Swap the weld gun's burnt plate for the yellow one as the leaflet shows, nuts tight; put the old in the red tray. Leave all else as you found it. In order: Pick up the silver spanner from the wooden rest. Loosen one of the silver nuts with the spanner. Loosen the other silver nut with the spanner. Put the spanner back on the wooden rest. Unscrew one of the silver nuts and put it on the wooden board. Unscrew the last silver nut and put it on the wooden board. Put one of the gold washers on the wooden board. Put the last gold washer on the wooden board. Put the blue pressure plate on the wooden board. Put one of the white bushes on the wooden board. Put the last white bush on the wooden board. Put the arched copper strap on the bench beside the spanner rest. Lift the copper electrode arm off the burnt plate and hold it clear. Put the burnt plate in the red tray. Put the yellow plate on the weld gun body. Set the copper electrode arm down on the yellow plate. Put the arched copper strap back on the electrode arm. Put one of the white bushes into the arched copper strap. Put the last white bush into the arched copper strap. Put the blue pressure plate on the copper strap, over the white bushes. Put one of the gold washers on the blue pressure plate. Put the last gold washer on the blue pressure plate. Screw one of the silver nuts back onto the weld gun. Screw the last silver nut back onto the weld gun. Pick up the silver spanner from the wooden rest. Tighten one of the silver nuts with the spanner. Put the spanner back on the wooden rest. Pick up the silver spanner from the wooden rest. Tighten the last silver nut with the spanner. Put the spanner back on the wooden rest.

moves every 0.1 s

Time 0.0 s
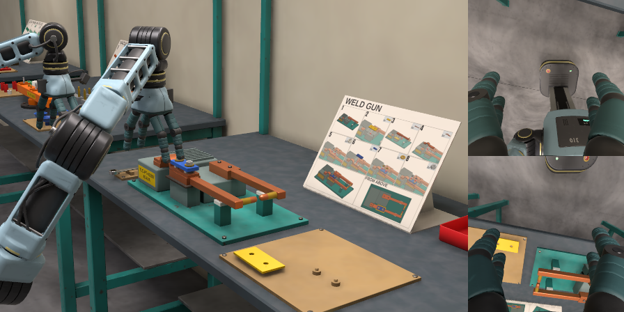C516 R457594581500600500430500571112t519434631i519566631m481566631r481434631e432576519 L392597645500600500570500429112t519566631i519434631m481434631r481566631e325572625

R499500499 L499500499
R499498499 L499498499
R499495499e500496501 L499495499e501496500
R499491500e500491501 L499491500e501492501
R499486500e501486501 L499486500e501486501
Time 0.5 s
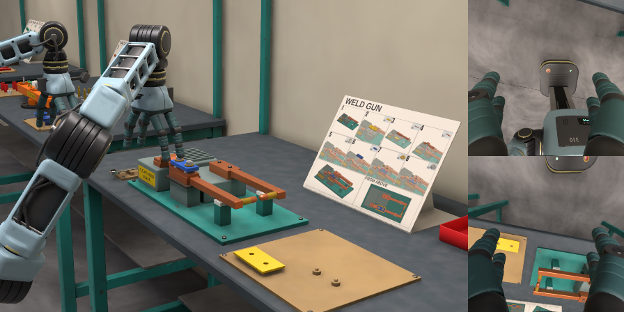C516 R457593581500600500430500571112t519434631i519566631m481566631r481434631e432575519 L392597645500600500570500429112t519566631i519434631m481434631r481566631e325571625

R499481499e501481501 L499481500e501481501
R499476499e501477501 L499476499e501477500
R499471499e500474503 L499471499e502474500
R499466499e498472505 L499467499e504473500
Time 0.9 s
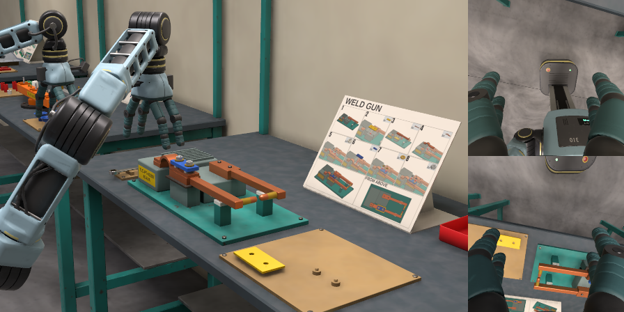C516 R457585581500600500430500571112t519434631i519566631m481566631r481434631e432568519 L392589645500600500570500429112t519566631i519434631m481434631r481566631e325564625

R499467500e498472505 L499467499e504473500
R499468500e497471504 L499468500e503473500
R498471500e499472502 L499471499e502473500
R498471499e500472501 L499472499e501473500
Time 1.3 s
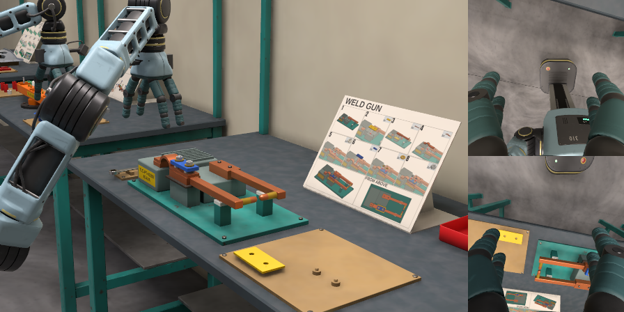C516 R457575581500600500430500571112t519434631i519566631m481566631r481434631e431558520 L392578645500600500570500429112t519566631i519434631m481434631r481566631e326555625

R498472499e500473501 L499472499e501473500
R499473499e501474501 L498473499e501473501
R499473499e500473502 L498472500e501474501
R499473499e501474501 L499473500e501474501
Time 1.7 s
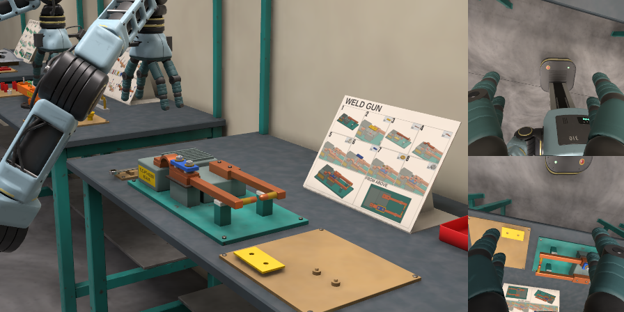C516 R457566581500600500430500571112t519434631i519566631m481566631r481434631e431549520 L392569645500600500570500429112t519566631i519434631m481434631r481566631e325546625

R499472499e499473502 L499472500e502473500
R499472499e500473502 L499473499e501473500
R499473500e501474501 L499473499e501473500
R499472500e501473502 L499472499e501473501
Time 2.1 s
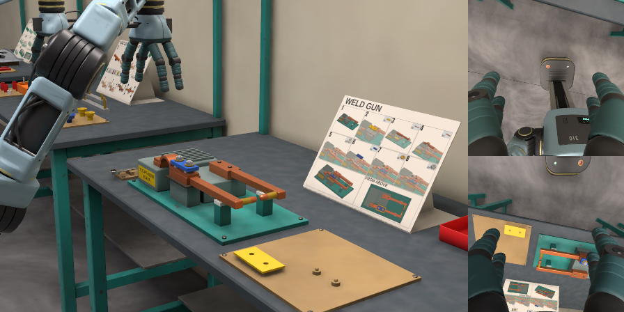C516 R457556581500600500430500571112t519434631i519566631m481566631r481434631e431540520 L392560645500600500570500429112t519566631i519434631m481434631r481566631e326537625

R499473499e502474501 L499473499e501473501
R499472499e500473501 L499472499e501473501
R498473499e501474500 L499473499e501473501
R498472499e500473501 L498472499e501473500
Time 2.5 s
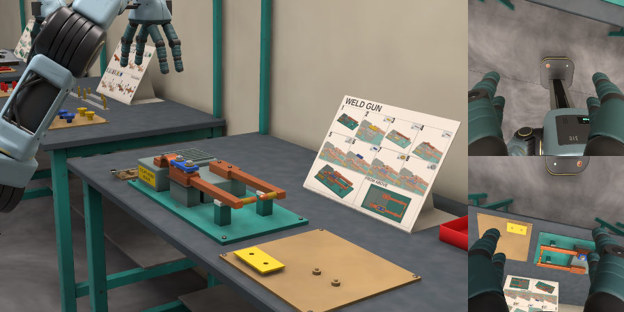C516 R457547581500600500430500571112t519434631i519566631m481566631r481434631e431531520 L392551645500600500570500429112t519566631i519434631m481434631r481566631e326527625

R498472499e500473502 L498472500e501473500
R499472499e499473502 L499472500e502473500
R499472500e500473502 L499472499e502473501
R499473500e502474501 L499473499e501473501
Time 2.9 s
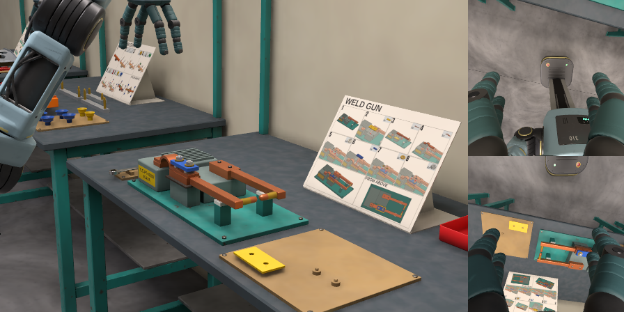C516 R457538581500600500430500571112t519434631i519566631m481566631r481434631e431522520 L392542645500600500570500429112t519566631i519434631m481434631r481566631e326518625

R499473499e502474501 L499473499e500473501
R499473499e502474501 L499473499e501473501
R499472499e501473501 L499473499e501473501
R499471499e499472502 L498471499e502473500
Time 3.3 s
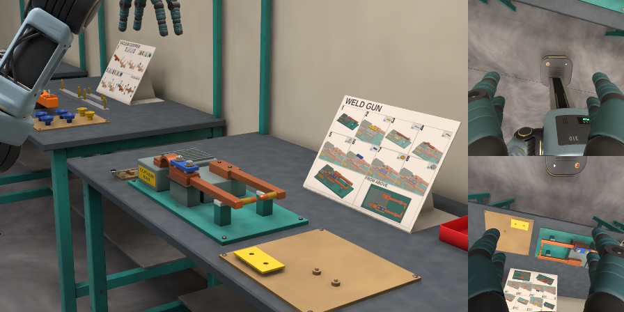C516 R457529581500600500430500571112t519434631i519566631m481566631r481434631e431513520 L392533645500600500570500429112t519566631i519434631m481434631r481566631e325509625

R498471499e499472502 L498472500e502473500
R498474499e501474500 L498474500e501473500
R498478499e503475498 L499478499e499473501
R499483499e503479497 L499483499e498478502
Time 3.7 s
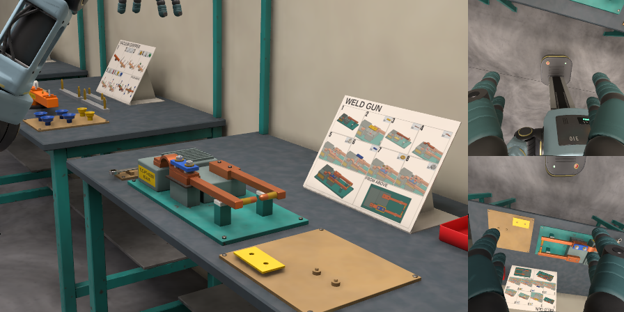C516 R457521581500600500430500571112t519434631i519566631m481566631r481434631e431504520 L392524645500600500570500429112t519566631i519434631m481434631r481566631e325500625

R499488499e502486499 L499488499e499485502
hold
hold
hold
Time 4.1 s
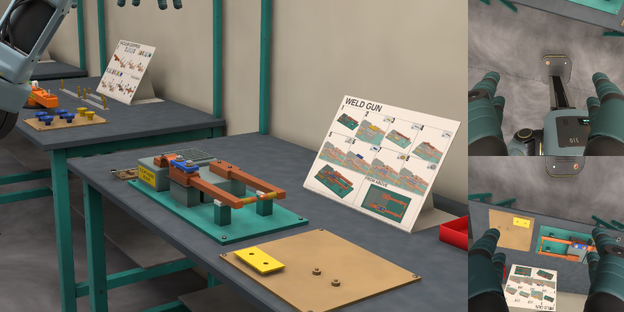C516 R457518581500600500430500571112t519434631i519566631m481566631r481434631e432500519 L392522645500600500570500429112t519566631i519434631m481434631r481566631e324496625

hold
B502500499
B509499498
B518498496
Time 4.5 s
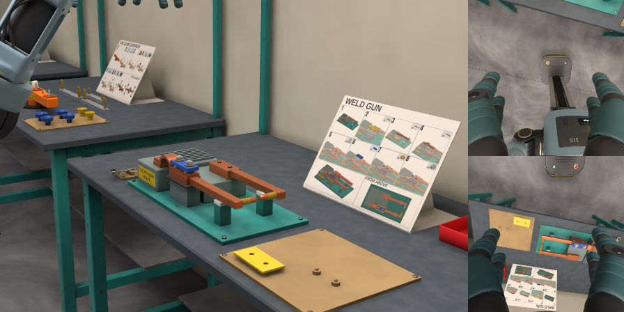C516 R458517581500600500430500572112t519434631i519566631m481566631r481434631e433500520 L394521646500600500570500428112t519566631i519434631m481434631r481566631e326496626

B526497494
B534496492
R503501502 B541496491
B547495490
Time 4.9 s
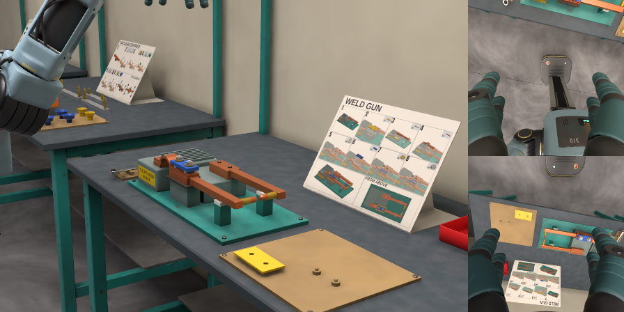C516 R472518589500600500432500573112t519434631i519566631m481566631r481434631e443500527 L409522655500600500568500427112t519566631i519434631m481434631r481566631e339496635

B551494488
B554494487
B555494487
B555494488
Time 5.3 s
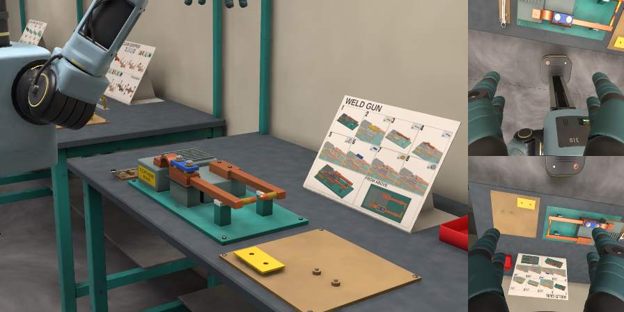C516 R492518598500600500435500576112t519434631i519566631m481566631r481434631e461500537 L432522667500600500565500424112t519566631i519434631m481434631r481566631e360496649

B553494488
B550494489
B545495490
B539496491
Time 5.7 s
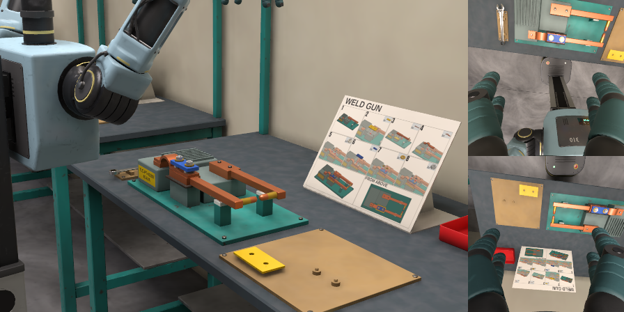C516 R511518606500600500437500578112t519434631i519566631m481566631r481434631e477500545 L452522676499600500563500422112t519566631i519434631m481434631r481566631e380496661

B532497492
B525497494
B516498496
B507499499
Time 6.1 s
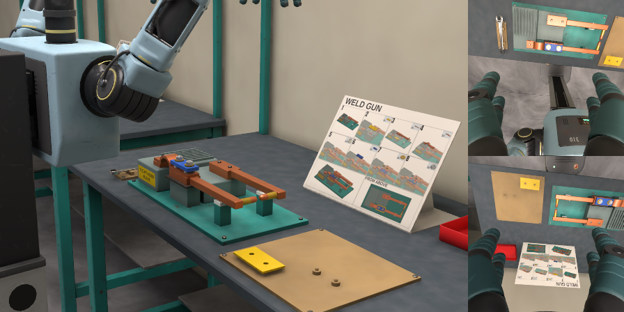C516 R519518609500600500438500579112t519434631i519566631m481566631r481434631e486500550 L462522680499600500562500421112t519566631i519434631m481434631r481566631e391496667

hold
hold
hold
hold
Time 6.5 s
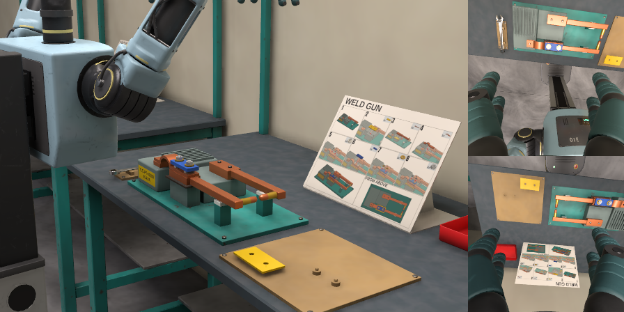C516 R517518609500600500438500579112t519434631i519566631m481566631r481434631e486500550 L460521680500600500562500421112t519566631i519434631m481434631r481566631e391496668

hold
hold
hold
hold
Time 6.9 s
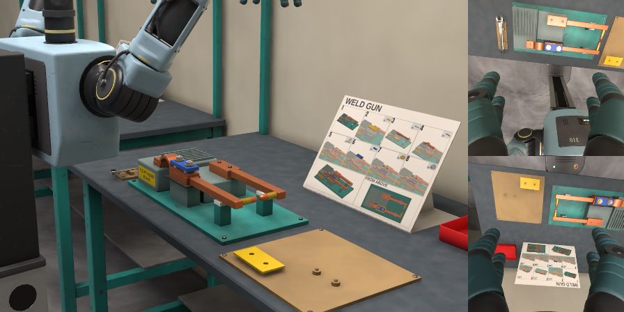C516 R519518609500600500438500579112t519434631i519566631m481566631r481434631e486500550 L461522680500600500562500421112t519566631i519434631m481434631r481566631e392496668

R498506496t500504500i500496500m500496500r500504500 L493509504500492500500t500495500i500505500m500505500r500495500e494503509
R500514495501499499500t500512500i500488500m500488500r500512500e511507487 L491520510500483500500t500488500i500512500m500512500r500488500e487506519
R503523492501498499500t500512500e514510479 L487533518500473500500t500488500i500512500m500512500r500488500e479511530
R503527491501497499500t500511500i500489500m500489500r500511500e517514475 L484541522500467500500t500489500i500511500m500511500r500489500e475516536
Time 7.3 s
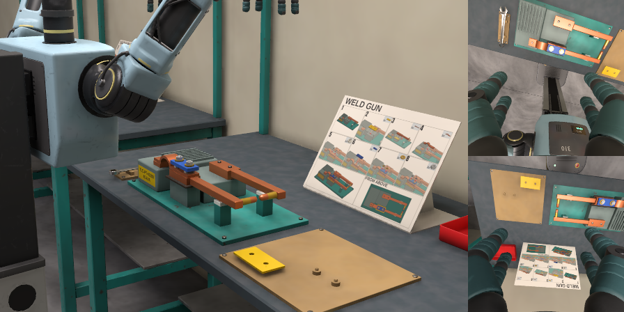C516 R519523607501600501437500578094t519446631i519555632m481555632r481445632e489502546 L459529684500600500576500435094t519554631i519445631m481445631r481555631e388498672

R503530488501497499500t500511499i500490499m500490499r500510499e518516473 L481546524500462500500t500489500i500511500m500511500r500489500e473521539
R502531488501497498500t500511500i500489500m500489500r500511500 L479547525500461500500t500489500i500511500m500511500r500489500e474525539
R502532487502497498500t500511500i500489500m500489500r500511500 L479547524500460500500t500489500i500511500m500511500r500489500e475529538
R502532487501497499500t500512500i500488500m500488500r500512500e514518476 L479547525500460500500t500489500i500511500m500511500r500489500e477533537
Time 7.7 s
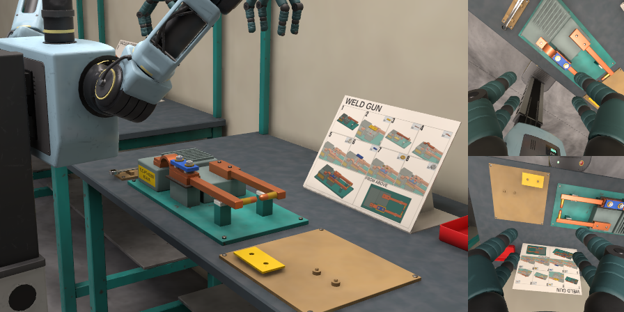C516 R520534604503600502435500576069t519459631i519544631m481544631r481456631e494507537 L452545692500600500597500475069t519541631i519457631m481457631r481543631e379505685

R503532487501497499500t500512500i500489500m500489500r500511500e516521478 L480548525500460500500t500489500i500511500m500511500r500489500e479536536
R504532488501497499500t500512500i500489500m500489500r500511500e515522479 L480548525500460500500t500489500i500511500m500511500r500489500e479536531
R504532488502497499500t500512500i500488500m500488500r500512500 L481548525500460500500t500488500i500512500m500512500r500488500e480536527
R503532487502497499500t500512500i500488500m500488500r500512500 L480548525500459500500t500489500i500512500m500512500r500488500e480533521
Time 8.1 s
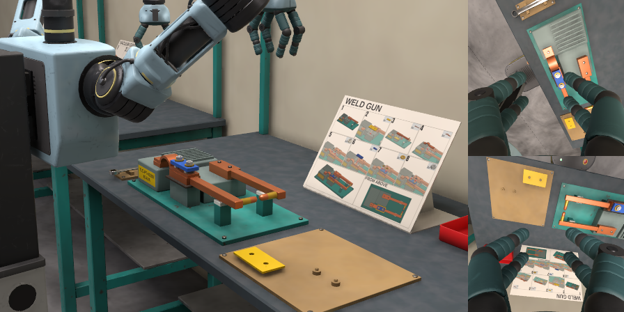C516 R522545600504600504432500573041t519473631i519531631m481531631r481469631e498514529 L446561701500600500598500521042t519528631i519469632m481469632r481531632e371517696

R502532487501497499500t500505500i500488500m500488500r500512500 L479547524501459500500t500494500i500507500m500507500r500493500e481534519
R502532487501497499500t500505500i500494500m500494500r500506500e511524482 L479547524501460500500t500496500i500506500m500506500r500494500e481532515
R503532487501497498500t500503500i500494500m500494500r500506500e510526483 L480548525500460500500t500496499i500505499m500505499r500495499e483534514
R504532487501497498500t500504499i500496499m500496499r500504499 L481548525500460500500t500493498i500510497m500510497r500490497e484535512
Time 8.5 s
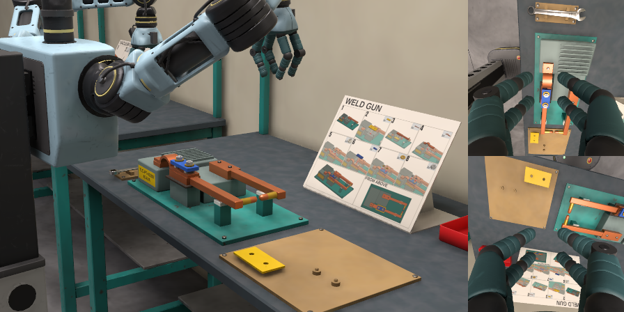C516 R523556596506600506429500571026t519480631i519522631m481522631r481478631e501521522 L440577710501600500578500563028t519521631i519477631m481477631r481523631e364528702

R504532487501497498500t500506498i500490497m500490497r500510497 L481549525500460501500t500500499i500502500m500502500r500498500e484534510
R504532488502497499500t500502499i500496499m500496499r500504499 L480548525500460501500t500502500e484533508
R503532487502497499500t500504499i500493498m500493498r500507498 L479548525500460500500i500497501m500497501e485532506
R503532487502497499500t500498501i500503501m500503501r500497501e505527485 L479548525501460500500t500502501
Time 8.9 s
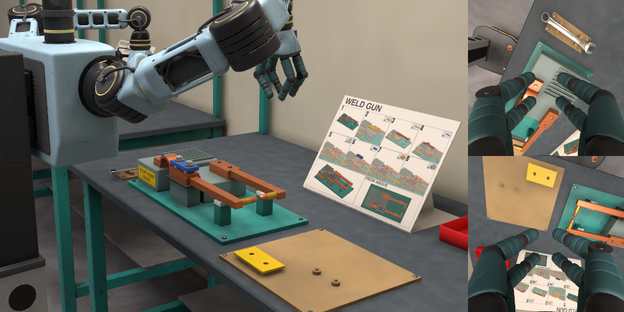C516 R525567592507599508427500568015t519484630i519515630m481515630r481485630e502529516 L434593718500600499542501591027t519521631i519478631m481478631r481522631e359540705

R503532487501497499500 L480548525501460500500
R503532487501497499500 L480548525501459500500e489523501
R504532487501497499500i500502501m500502501r500498501 L480548525501459500500
R503532487501497498500 L480548525501460500500
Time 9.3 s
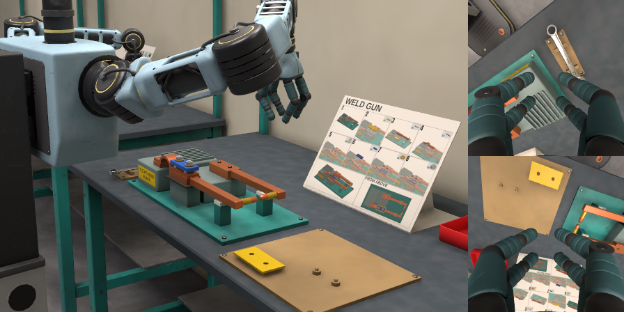C516 R526577588508599510425500566021t519482631i519519631m481519631r481481631e503537511 L427609727500600500496500600029t519522631i519478631m481478631r481522631e354548706

R503532488502497498500 L480547525501460500500
R503532488502497499500 L480548524501461500500
R503532487502497499500 L483550520500467500500
R504532487501497499500 L487552515501475500500e503516503
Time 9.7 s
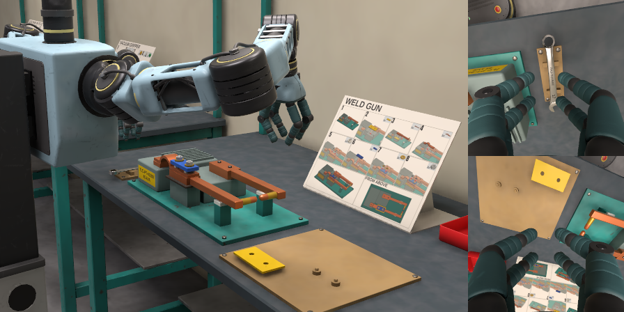C516 R527587585509599512423499563021t519482631i519519631m481519631r481481631e502545506 L422624734500600500459500591029t519522631i519478631m481478631r481522631e353552706

R504532487501497499500 L492551509501485500500
R503531488501497499500 L496547504
R503527489501497499500 L499539501
R502523491501498499500 L500531499
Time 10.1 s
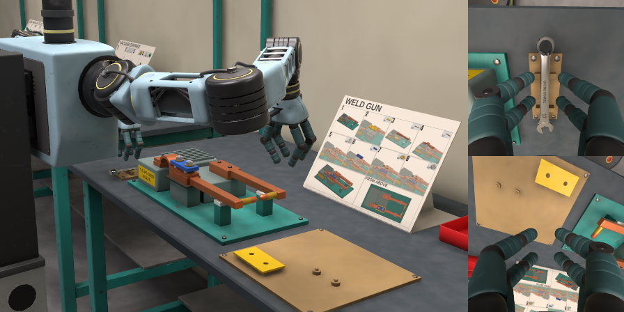C516 R529598581510599513420499560021t519482631i519519631m481519631r481481631e499552502 L420641737499600500447499585029t519522631i519478631m481478631r481522631e356557707

R501514493501499499500 L500519499500500499500
hold
hold
hold
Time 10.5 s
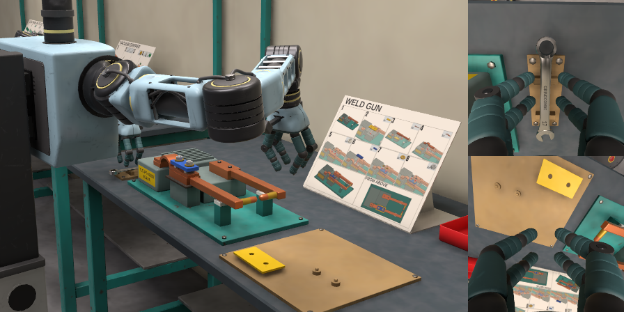C516 R529601580510598514420500560021t519482631i519519631m481519631r481481631e498555500 L420645737500600500447500585029t519522631i519478631m481478631r481522631e357558707

hold
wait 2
L499498499
hold
hold
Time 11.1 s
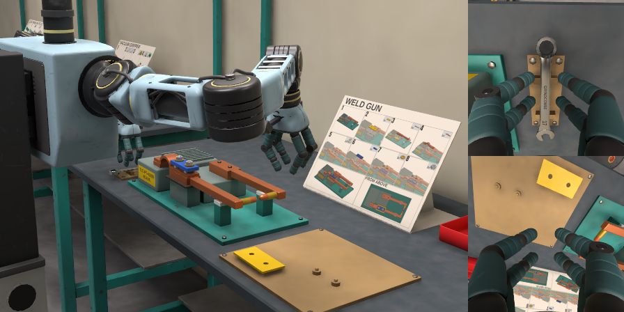C516 R529601580510598514420500560021t519482631i519519631m481519631r481481631e498555500 L420645737500600500447500585029t519522631i519478631m481478631r481522631e357558707

hold
R499499499
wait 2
L501507500499500499500
R499500499 L502515500498500498500
L502519500
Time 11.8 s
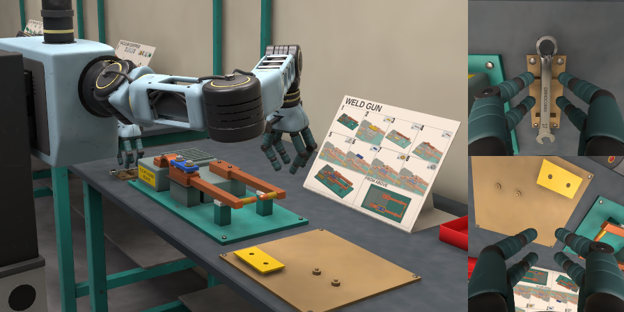C516 R529601580510598514420500560021t519482631i519519631m481519631r481481631e498555500 L421648737501600498447502585029t519522631i519478631m481478631r481522631e358558707

L501517500
L500511500
hold
hold
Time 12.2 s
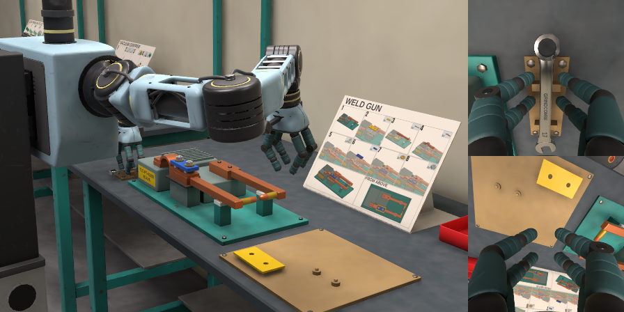C516 R529601580510598514420500560021t519482631i519519631m481519631r481481631e498555500 L421651737501600498447502585029t519522631i519478631m481478631r481522631e360559708

hold
Lt500495500i500505500m500505500r500494500
hold
Lt500495500i500505500m500505500r500494500
Lt500495500i500505500m500505500r500494500
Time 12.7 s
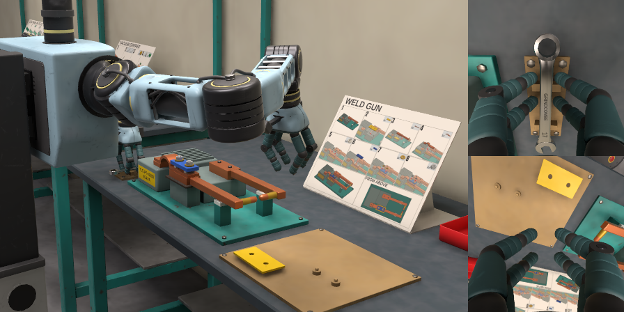C516 R529601580510598514420500560021t519482631i519519631m481519631r481481631e498555500 L421651737501600498447502585020t519518631i519482631m481482631r481517631e360560708

Lt500495500i500505500m500505500r500494500
Lt500495500i500505500m500505500r500494500
Lt500499499i500502499m500502499r500497498
Lt500492497i500512495m500513495r500487494
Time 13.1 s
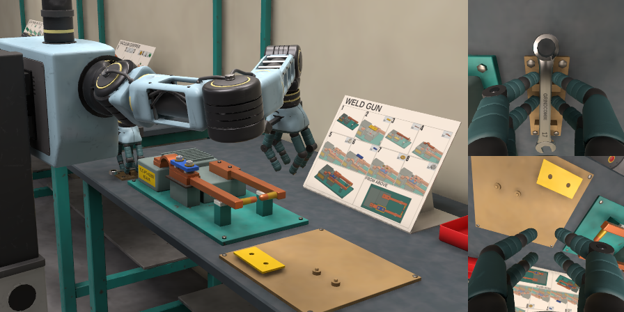C516 R529601580510598514420500560021t519482631i519519631m481519631r481481631e498555500 L421651737502600498447502585014t519515632i519485632m481484632r481514632e360559708

Lt500486493i500523489m500523489r500476488
Lt500481491i500528485m500529484r500471484
hold
L499497499t500483492
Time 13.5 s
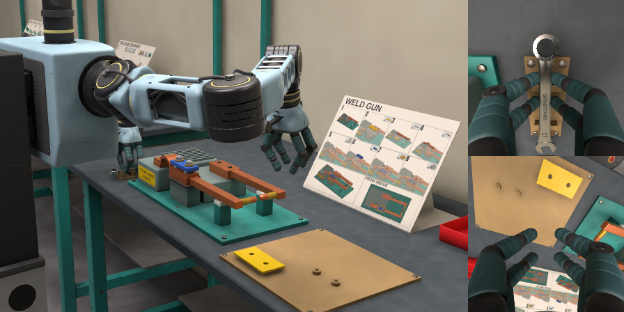C516 R529601580510598514420500560021t519482631i519519631m481519631r481481631e498555500 L421651737502600498447502585011t519513630i519486631m481485631r481513631e360560708

L499495499
L499492499
L499491499
L499492499
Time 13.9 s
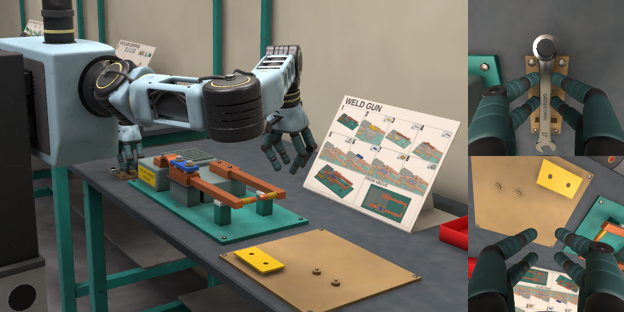C516 R529601580510598514420500560021t519482631i519519631m481519631r481481631e498555500 L421650737501600498447502585011t519513630i519486631m481485631r481513631e359559708

hold
hold
hold
L500487500
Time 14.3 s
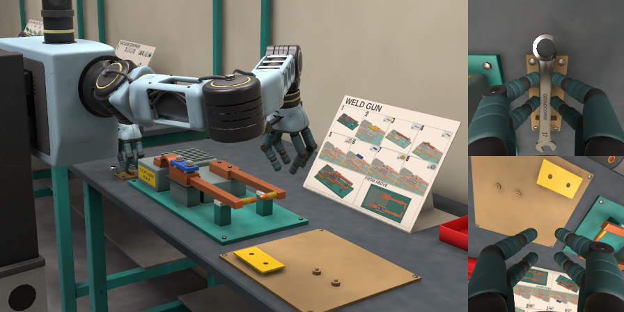C516 R529601580510598514420500560021t519482631i519519631m481519631r481481631e498555500 L421649737501600498447502585011t519513630i519486631m481485631r481513631e359559708

L500472499500501499500
L501451497500503499500
L504436493500508499500
L512430484500521500500
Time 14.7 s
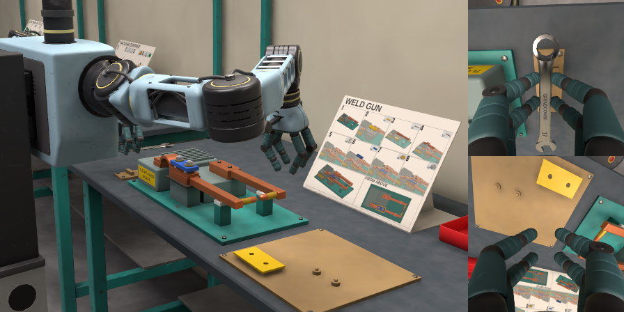C516 R529601580510598514420500560021t519482631i519519631m481519631r481481631e498555500 L422633736502600498451503587011t519513630i519486631m481485631r481513631e354557706

L521433474500535500500e503484500
L530447464500549501500e515484504
L536462457500558501500e523485506
L539478453500563501500e530486507
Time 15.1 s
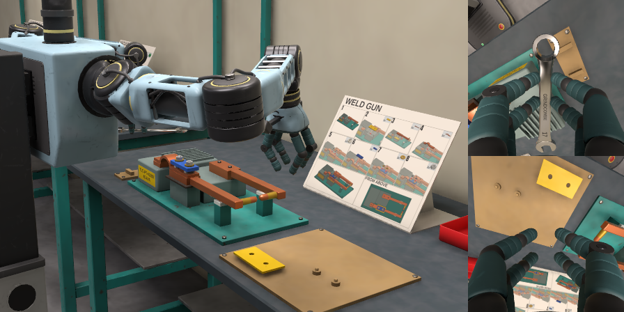C516 R529601580510598514420500560021t519482631i519519631m481519631r481481631e498555500 L432616724500600498504502600011t519513630i519486631m481485631r481513631e356552707

L540488452500565500500e535489507
L539495452500566499500e538490506
L539498452500566499500e539490504
L539499451499565499500
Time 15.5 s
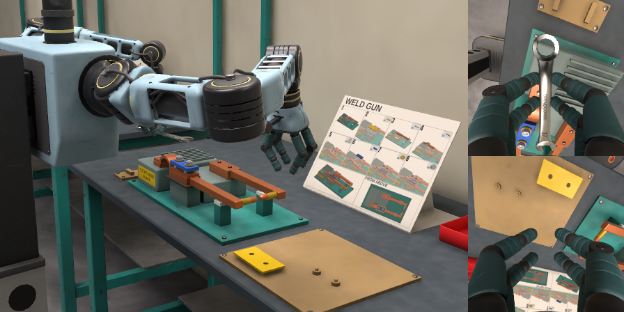C516 R529601580510598514420500560021t519482631i519519631m481519631r481481631e498555500 L445615709498600499572502570011t519513630i519486631m481485631r481513631e368548709

L539499451499565499500
L539499451499565499500
L539499452499565499500
L539499452499565499500
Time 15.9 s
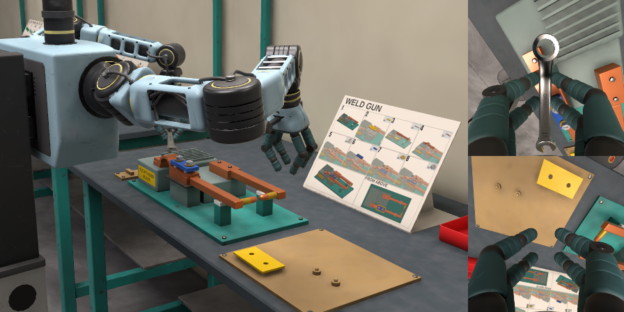C516 R529601580510598514420500560021t519482631i519519631m481519631r481481631e498555500 L458615693497600500600503502011t519513630i519486631m481485631r481513631e383546708

L540499452499565499500e550497490
L539499452499565499500e549497487
L540499452499565499500
L539500452499566499500
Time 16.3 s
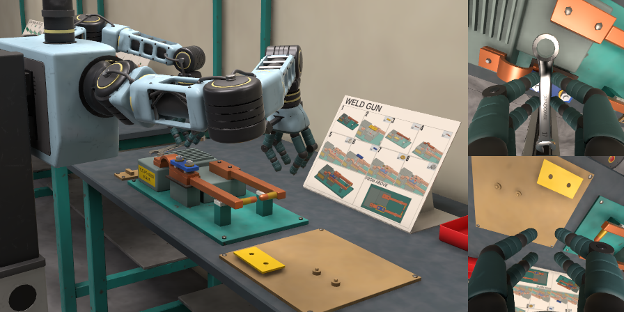C516 R529601580510598514420500560021t519482631i519519631m481519631r481481631e498555500 L471615677497600501575503434011t519513630i519486631m481485631r481513631e400546704

L539500452499566499500
L539499452499565499500
L539499452499565499500
L539499453499565499500
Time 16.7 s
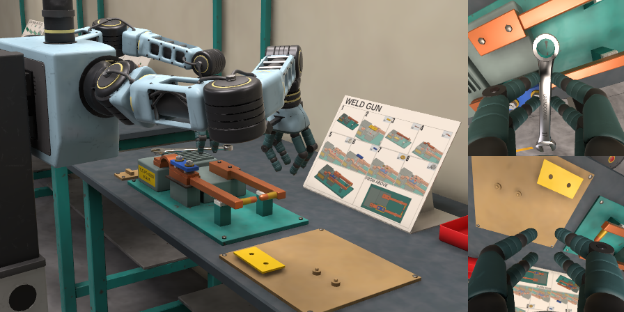C516 R529601579510598514420500560021t519482631i519519631m481519631r481481631e498555500 L485615661498600502509502400011t519513630i519486631m481485631r481513631e416548696

L539500453499565499500t500484493i500528485
R498499500 L537502455499561500500
L535505457499555500500
L528511464499540499500
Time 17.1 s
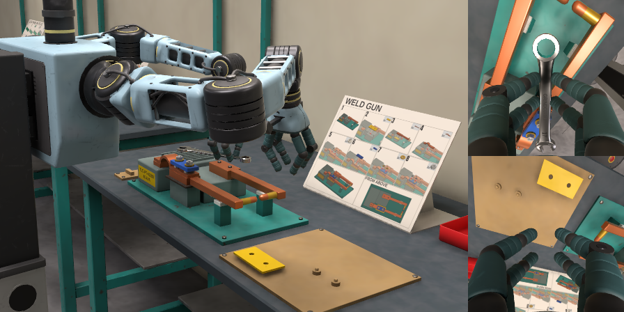C516 R529601579510598514420500560021t519482631i519519631m481519631r481481631e498555500 L497616646498600502444500417011t519513630i519486631m481485631r481513631e430551684

L522516472500525499500
L516520480500512499500
L511520486
L507515492
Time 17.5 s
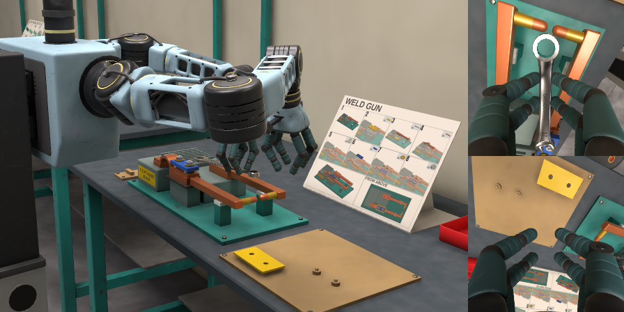C516 R529601579510598514420500560021t519482631i519519631m481519631r481481631e498555500 L503622639498600502431500427011t519513630i519486631m481485631r481513631e436555675

hold
hold
hold
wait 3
L497499501
